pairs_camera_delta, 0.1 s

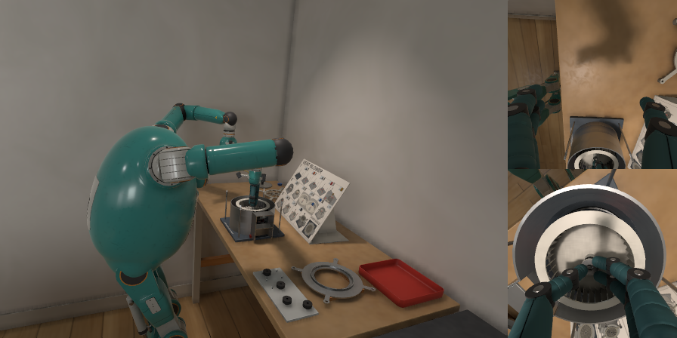R -5 146 1374, -8 97 25, 11 -24 97, 6, tips 0 -15 145, 12 8 147, -12 9 147. L -136 -21 1603, -8 96 26, 92 -3 38, 126, tips 0 75 146, 12 -75 146, -12 -74 147. Base. Camera 615, 8 -96 -25

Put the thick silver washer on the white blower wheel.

R: position x=-1 y=+12 z=+3 grip=-6 thumb thumb_x=+0 thumb_y=+8 thumb_z=-3 index index_x=+0 index_y=-6 index_z=-3 middle middle_x=+0 middle_y=-8 middle_z=-3 | L: thumb thumb_x=+0 thumb_y=+0 thumb_z=-1 index index_x=+0 index_y=+0 index_z=+0 middle middle_x=+0 middle_y=+0 middle_z=-1
